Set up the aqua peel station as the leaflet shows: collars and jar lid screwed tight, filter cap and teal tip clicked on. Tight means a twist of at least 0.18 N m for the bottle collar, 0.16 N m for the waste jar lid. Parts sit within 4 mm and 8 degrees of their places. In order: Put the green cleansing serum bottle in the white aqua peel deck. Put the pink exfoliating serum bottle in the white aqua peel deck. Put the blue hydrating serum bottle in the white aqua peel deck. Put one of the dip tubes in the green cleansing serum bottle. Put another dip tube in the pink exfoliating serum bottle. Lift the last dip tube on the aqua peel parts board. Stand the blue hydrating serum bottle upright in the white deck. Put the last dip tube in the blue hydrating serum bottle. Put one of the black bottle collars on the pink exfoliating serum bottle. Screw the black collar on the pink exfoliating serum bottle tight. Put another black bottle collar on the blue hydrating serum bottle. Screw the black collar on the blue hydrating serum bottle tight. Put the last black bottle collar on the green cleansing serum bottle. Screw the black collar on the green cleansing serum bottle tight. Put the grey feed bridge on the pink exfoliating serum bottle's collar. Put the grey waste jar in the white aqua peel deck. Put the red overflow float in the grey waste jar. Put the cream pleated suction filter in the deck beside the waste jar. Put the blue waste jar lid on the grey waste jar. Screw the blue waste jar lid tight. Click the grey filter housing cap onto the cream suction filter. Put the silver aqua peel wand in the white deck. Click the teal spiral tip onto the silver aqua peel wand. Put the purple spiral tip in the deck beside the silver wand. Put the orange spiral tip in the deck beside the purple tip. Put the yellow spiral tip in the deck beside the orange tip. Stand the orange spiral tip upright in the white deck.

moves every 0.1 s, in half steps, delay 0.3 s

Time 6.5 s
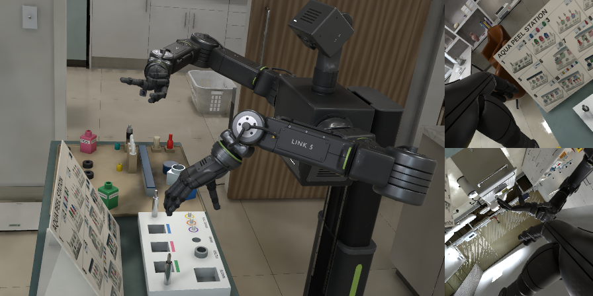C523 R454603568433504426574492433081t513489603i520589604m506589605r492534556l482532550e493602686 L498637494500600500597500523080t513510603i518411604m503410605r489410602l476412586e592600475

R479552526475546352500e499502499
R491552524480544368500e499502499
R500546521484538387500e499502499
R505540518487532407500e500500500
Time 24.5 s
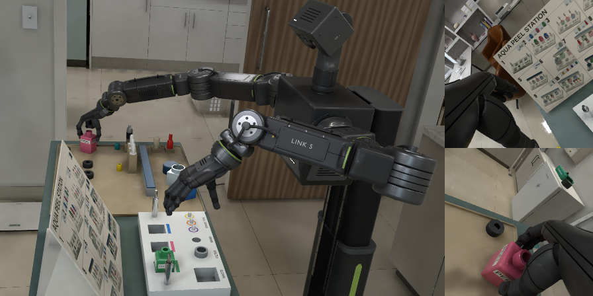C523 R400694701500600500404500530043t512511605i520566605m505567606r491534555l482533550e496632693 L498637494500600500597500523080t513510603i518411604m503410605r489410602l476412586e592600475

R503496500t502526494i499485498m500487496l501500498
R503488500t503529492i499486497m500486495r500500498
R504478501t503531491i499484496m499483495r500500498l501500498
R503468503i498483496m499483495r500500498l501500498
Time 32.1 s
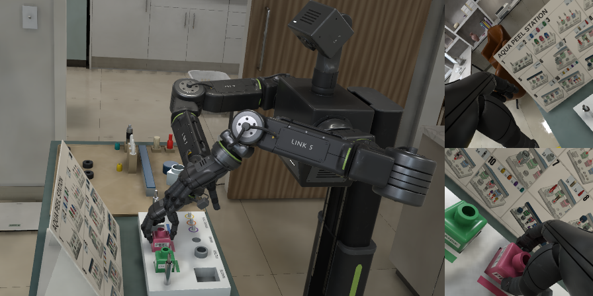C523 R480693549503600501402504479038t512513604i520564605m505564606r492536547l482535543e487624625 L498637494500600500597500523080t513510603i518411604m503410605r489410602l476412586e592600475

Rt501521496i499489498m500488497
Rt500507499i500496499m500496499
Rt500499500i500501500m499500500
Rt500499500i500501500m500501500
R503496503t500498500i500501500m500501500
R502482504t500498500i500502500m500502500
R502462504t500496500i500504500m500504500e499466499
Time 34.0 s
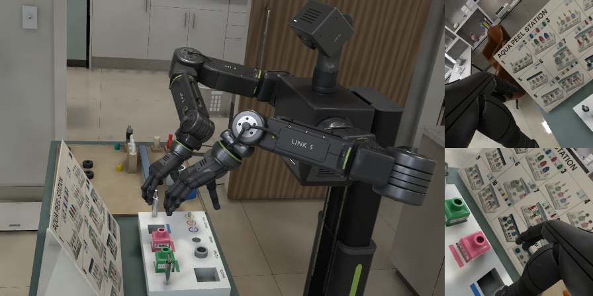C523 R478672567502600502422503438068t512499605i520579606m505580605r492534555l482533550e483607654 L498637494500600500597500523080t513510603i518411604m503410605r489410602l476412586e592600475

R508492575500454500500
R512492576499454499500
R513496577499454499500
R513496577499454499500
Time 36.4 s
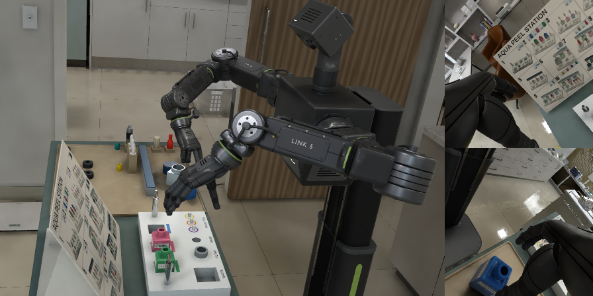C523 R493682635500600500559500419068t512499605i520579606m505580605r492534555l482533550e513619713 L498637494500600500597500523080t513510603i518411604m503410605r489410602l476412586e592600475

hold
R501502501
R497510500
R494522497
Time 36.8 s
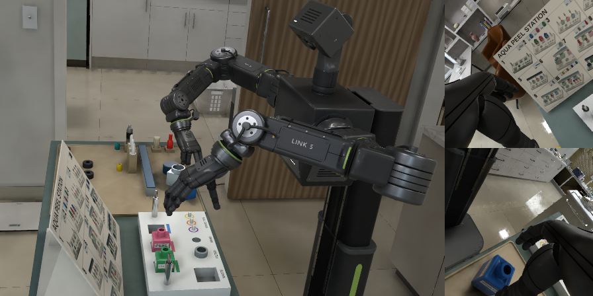C523 R493683635500600500559500420068t512499605i520579606m505580605r492534555l482533550e513618713 L498637494500600500597500523080t513510603i518411604m503410605r489410602l476412586e592600475

R496540499500498500500
R497550500
R501550501
R504540501t500502500i500498500m500497500
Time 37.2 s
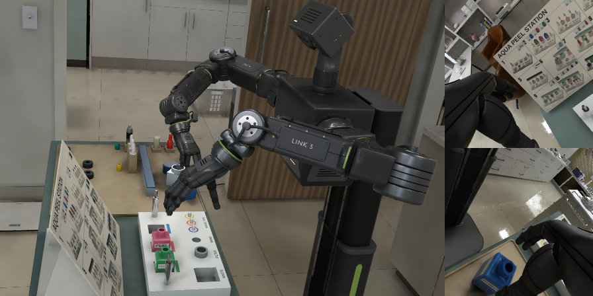C523 R492686634500600500560500420068t512499605i520579606m505580605r492534555l482533550e511619712 L498637494500600500597500523080t513510603i518411604m503410605r489410602l476412586e592600475

R504526501t500508500i500493500m500492500
R501512501t500511500i500489500m500488500
R500504500t500511500i500489500m500488500
Rt500510500i500489500m500489500
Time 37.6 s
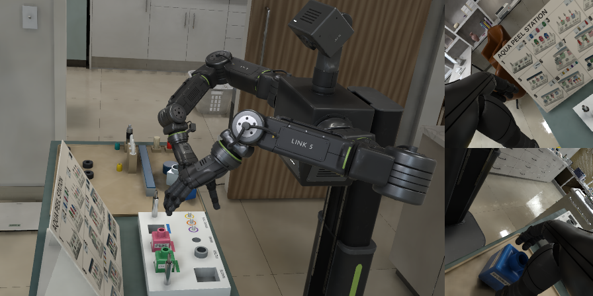C523 R492694634500600500560500420062t512501605i520577606m505576605r492534555l482533550e510622710 L498637494500600500597500523080t513510603i518411604m503410605r489410602l476412586e592600475

Rt500509500i500495500m500495500
Rt500499500i500499500m500499500
Rt501510498i499495499m500494498r500500499l500500499
R501498501t502522495i498489497m500489496r500500497l501500498
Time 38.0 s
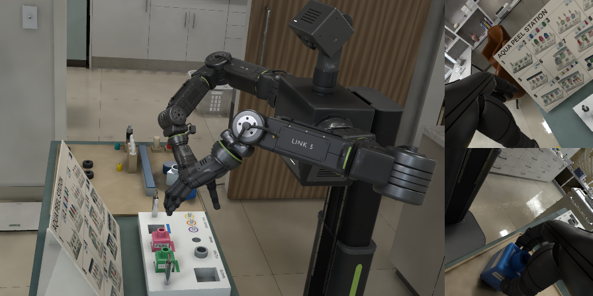C523 R492695634500600500560500420041t512512605i520565606m505565606r492534555l482533550e509622710 L498637494500600500597500523080t513510603i518411604m503410605r489410602l476412586e592600475

R501488501t503530492i498485497m500485495
R503476503r500500498l501500498
R501468501t502530492i499484497m499484496r500500498l501500498
R501466501r500500498
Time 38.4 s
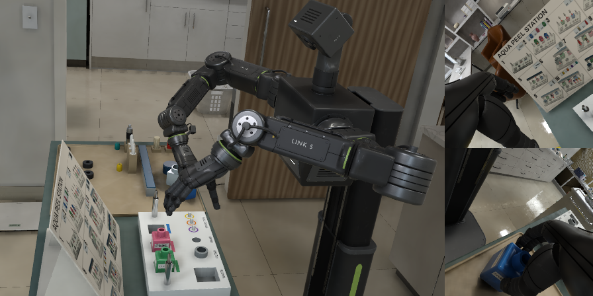C523 R492694634500600500560500420038t513513604i520564605m505564605r492534553l483533548e510622710 L498637494500600500597500523080t513510603i518411604m503410605r489410602l476412586e592600475

R501476501t502530491r500500498l500500498
hold
Rm500485495r500500498l500500498
hold
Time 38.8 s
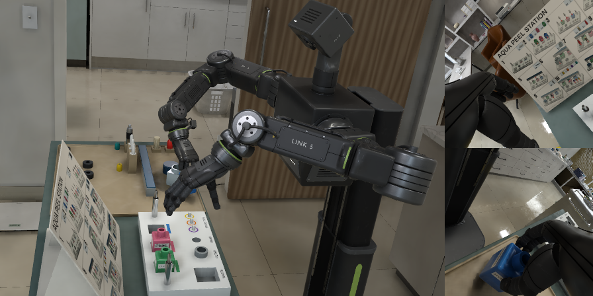C523 R492689635500600500560500420038t513513605i520564605m505563605r492533551l483533546e511621711 L498637494500600500597500523080t513510603i518411604m503410605r489410602l476412586e592600475

hold
Rt502529492i499485497m500485495r500501499l500501499
Rt501527493i499486497m500486495
R501498499
Rt501525494i498487498m500487496r499501499l500501499
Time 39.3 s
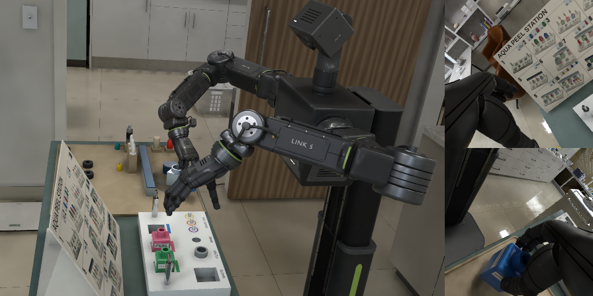C523 R492689635500600500560500420038t513513604i520564605m505564606r492534549l482533544e511621711 L498637494500600500597500523080t513510603i518411604m503410605r489410602l476412586e592600475

R501498499t502524494
Ri499488497
Rt502523495i499488498m499488497r500501499l500501500
hold
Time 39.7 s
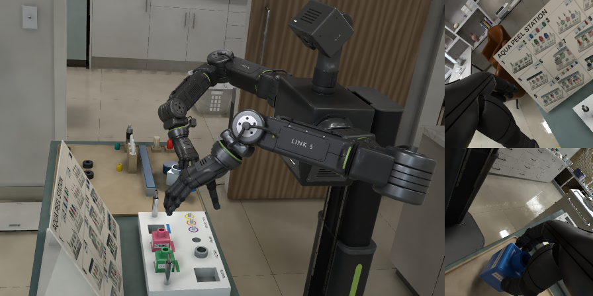C523 R491689634500600500560500420038t512513604i520564606m506564605r491535548l482534543e511621711 L498637494500600500597500523080t513510603i518411604m503410605r489410602l476412586e592600475

R504498498t502527493i498487497m499486495
R511494488500504500500
R518488471500506500500
R529480445500512500500t503529492i499486497e478490480
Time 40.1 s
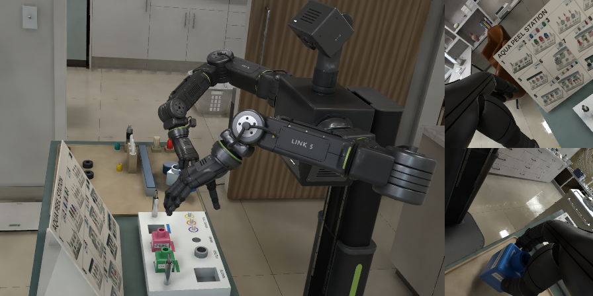C523 R492689634500600500560500420038t512513604i520564606m505564606r492536547l482535543e511621711 L498637494500600500597500523080t513510603i518411604m503410605r489410602l476412586e592600475

R535476421500514500500t503530491m500485495e462484465
R531470398500518500500t503531491i499485496e445476447
R524464384497520500500e436476428
R513462379497520500500t503530492i498485497m499485495e433470417
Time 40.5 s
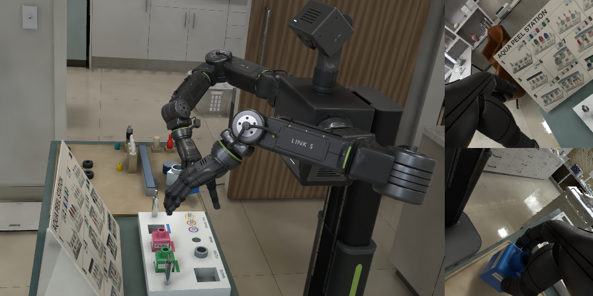C523 R495686626500600501555501417038t512513604i520563605m505563605r492536547l482535543e507619708 L498637494500600500597500523080t513510603i518411604m503410605r489410602l476412586e592600475

R503462378497520500500e435468408
R486464379497520500500t503528492i498487497m499486495e439470398
R472468380497520500500t503527493i499487497m499487496e446476393
R458470386499522501500t502526493e456478400
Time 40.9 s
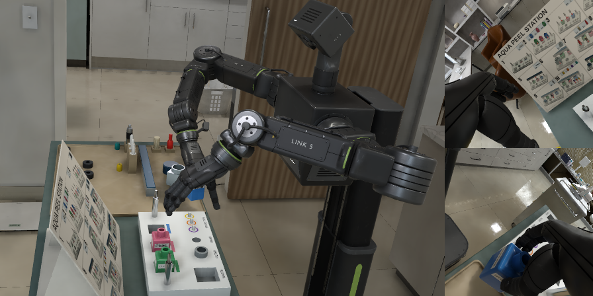C523 R498680605500600501545501411038t512513604i520563605m505563605r492536547l482535543e496614694 L498637494500600500597500523080t513510603i518411604m503410605r489410602l476412586e592600475

R448476393499522501500m500487496e464482403
R432486400499520501500e470496408
R419500407497520500500e475512412
R422522426497518500500t502528493e479528422
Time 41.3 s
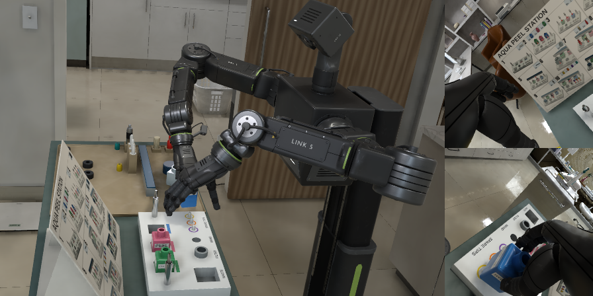C523 R491675585500600501534501406038t512512604i520563605m505563605r492536547l482535543e487610676 L498637494500600500597500523080t513510603i518411604m503410605r489410602l476412586e592600475

R432540446499516501500e486532438
R456546471
R478542488497506503500t503527493
R493526499
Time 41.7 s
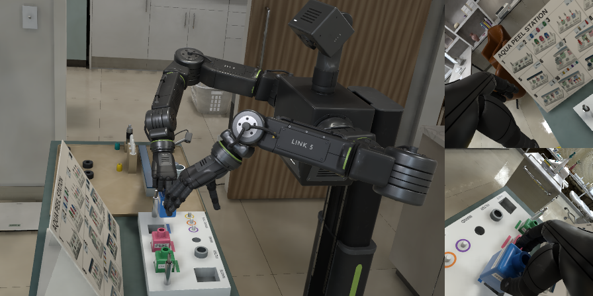C523 R478678570501600501524500403038t512512604i520563605m505563605r492536547l482535543e483613662 L498637494500600500597500523080t513510603i518411604m503410605r489410602l476412586e592600475

R500512503499502501500
hold
R501500501
hold
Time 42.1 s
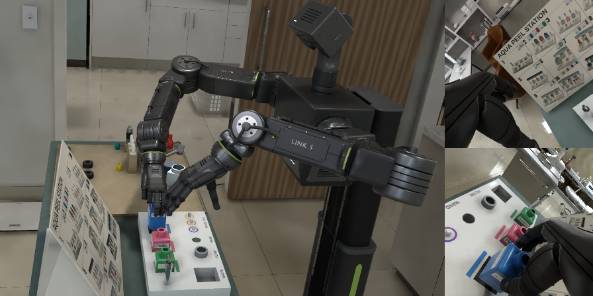C523 R475684569500600500521500402038t512512604i520563605m505563605r492536547l482535543e483617660 L498637494500600500597500523080t513510603i518411604m503410605r489410602l476412586e593600475

hold
R504502501
R506506500
R507508498500498503500
R506508500
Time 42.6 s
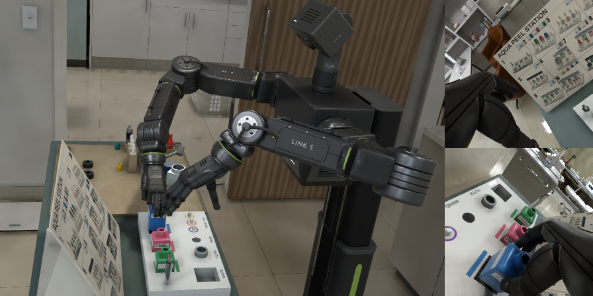C523 R475684569500600500521500402038t512512604i520563605m505563605r492536547l482535543e483617660 L498637494500600500597500523080t513510603i518411604m503410605r489410602l476412586e592600475

R504508501
R503508503
R503512503
R503518503
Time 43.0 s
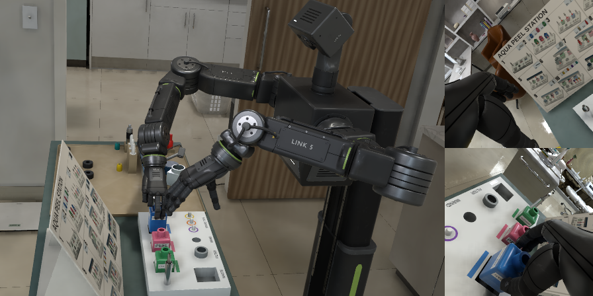C523 R475686568499600500522500402038t512512604i520563605m505563605r492536547l482535543e482617659 L498637494500600500597500523080t513510603i518411604m503410605r489410602l476412586e592600475

R503528500
R503536500t503532491m499487496
R503538500501500499500
R503534500i498487497m500488497
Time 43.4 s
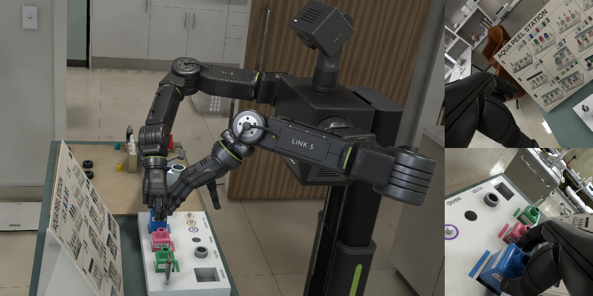C523 R476687568499600500522500402038t512511604i520562605m505562604r492536547l482535543e482618659 L498637494500600500597500523080t513510603i518411604m503410605r489410602l476412586e592600475

hold
hold
hold
R503514500
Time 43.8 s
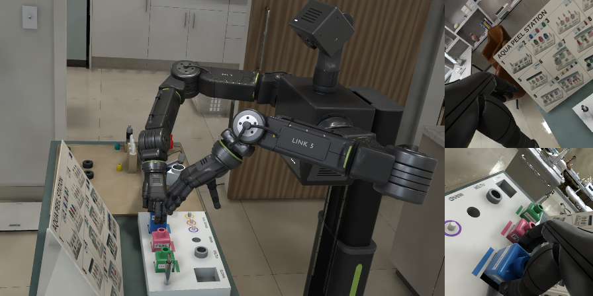C523 R476690568499600499522499402040t512508604i520561604m505561604r492536547l482535543e482621658 L498637495500600500597500523080t513510603i518411604m503410605r489410602l476412586e592600475

R501506501
R501496501e499492499
R499488501e500486494
R500482500
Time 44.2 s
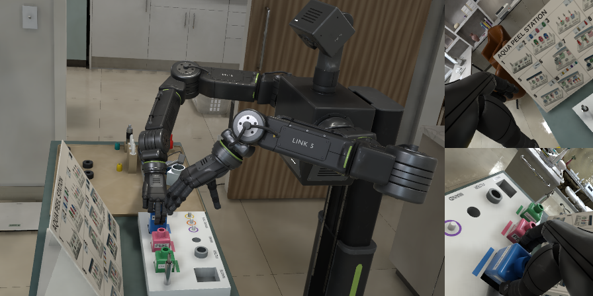C523 R476690568499600499522499402040t512509604i519561604m505561604r492536547l482535543e482621659 L498637494500600500597500523080t513510603i518411604m503410605r489410602l476412586e592600475

R501480501t503532492i499485496m500485495
R504482501
hold
R503496503
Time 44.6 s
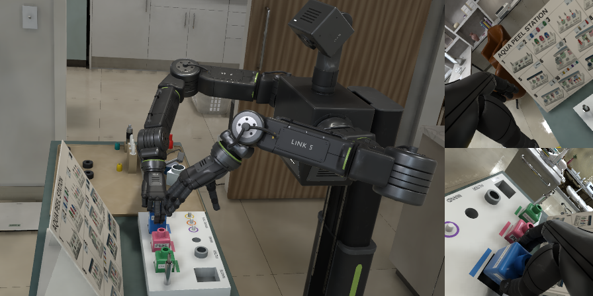C523 R475688568499600500522500402039t512511604i520563605m505563605r492536547l482535543e482618658 L498637494500600500597500523080t513510603i518411604m503410605r489410602l476412586e593600475

hold
hold
hold
hold
R503498506
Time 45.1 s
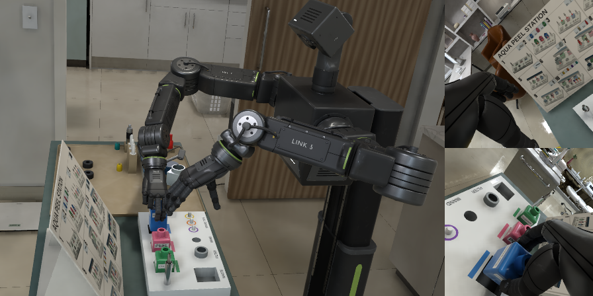C523 R475687568499600500522500402039t512511604i520563605m506563605r492536547l482535543e482617658 L498637494500600500597500523080t513510603i518411604m503410605r489410602l476412586e592600475

hold
R502498504
hold
hold
R503498503504500501500
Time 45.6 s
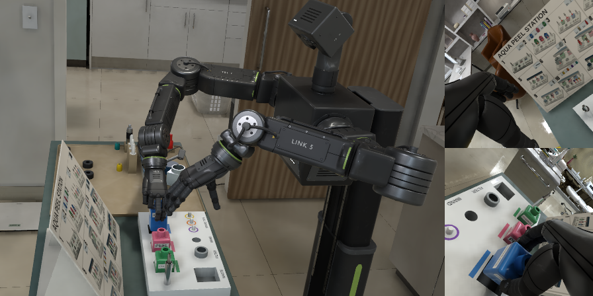C523 R475687568499600500522500402039t512511604i520563605m506563605r492536547l482535543e482617659 L498637494500600500597500523080t513510603i518411604m503410605r489410602l476412586e592600475

R503498503510500504500
R501498501514500505500
R499498501516502506500
R499498501516502506500
R500498503514500505500
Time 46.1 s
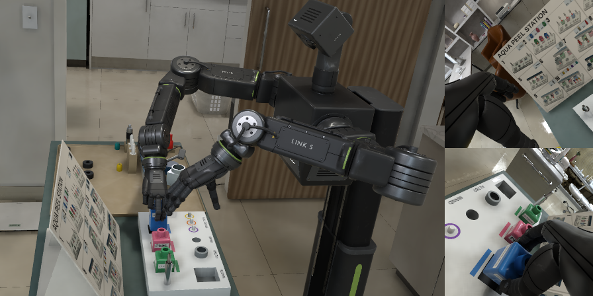C523 R475687568498600505522505403039t512511604i520563605m506563605r492536547l482535543e482616657 L498637494500600500597500523080t513510603i518411604m503410605r489410602l476412586e592600475

R500498503510500504500
hold
hold
hold
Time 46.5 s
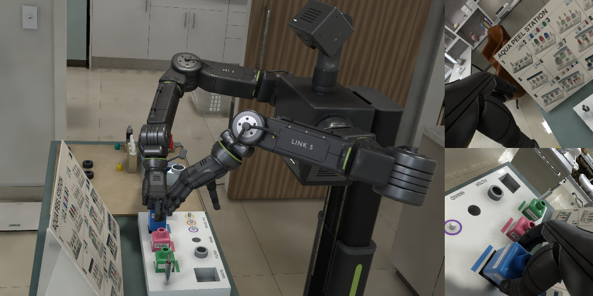C523 R475687569495599514521515403039t512511604i520563605m506563605r492536547l482535543e482612653 L498637494500600500597500523080t513510603i518411604m503410605r489410602l476412586e592600475

R504500501
R506502500
R506504500501498501500
R504506501
R503508503500500500500
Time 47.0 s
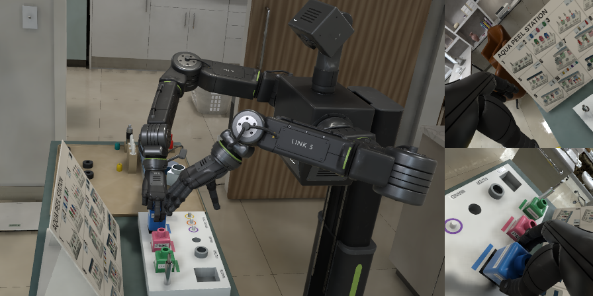C523 R475687568495599515521515403039t512511604i520563605m506563605r492536547l482535543e482612652 L498637494500600500597500523080t513510603i518411604m503410605r489410602l476412586e592600475

R502510504
R502510504
R500510503t504531492i498484496m499484494
R501506501
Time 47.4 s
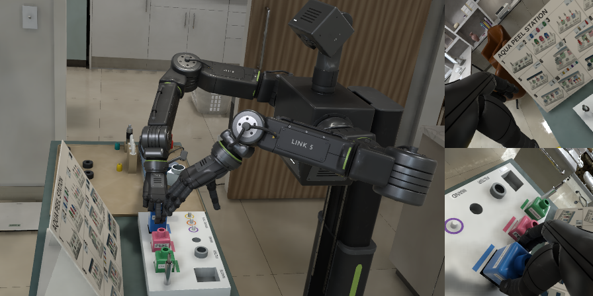C523 R475688568494599515521516404039t512511604i520563605m506563605r492536547l482535543e482613651 L498637494500600500597500523080t513510603i518411604m503410605r489410602l476412586e592600475

hold
hold
hold
R501506501
